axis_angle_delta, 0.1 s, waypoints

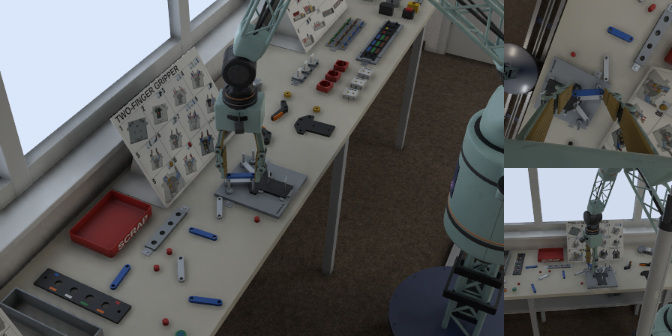R 670 310 895, 0 0 -100, 95 31 0, 81. Base. Camera -1 1554 2105, 35 -68 -65, -89 -46 0

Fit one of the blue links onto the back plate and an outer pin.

position: 0.0 0.0 -0.6; rotation: 0.04 -0.27 -0.96 0.5; gripper: 7.2
base: 0.0 0.0 0.0
